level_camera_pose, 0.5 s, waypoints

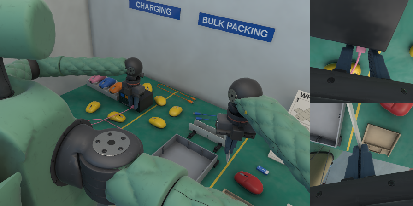R 259 551 578, 0 100 0, 99 0 -15, 1. L -80 701 1034, 0 100 0, 78 0 -62, 26. Base. Camera 750, 2 55 83, 100 -4 0
R565638394500600500599500485001 L480675508500600500578500438026 B500500500

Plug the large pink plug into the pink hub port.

R565638394500600500599500485000 L478662502501600501564500423026
